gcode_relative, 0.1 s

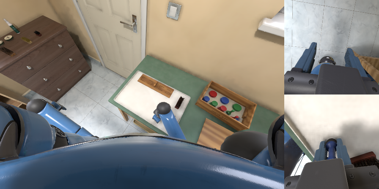R 302 -109 23, 0 0 -100, 71 -70 0, 24. L 299 559 116, 16 25 -95, 84 -54 0, 66. Base. Camera 94 2 817, 46 1 -89, 3 -100 0

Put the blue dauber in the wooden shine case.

T1 G91 G1 X-0.1 Y-0.5 Z7.5 A0.0 B0.0 C0.0 S0.2
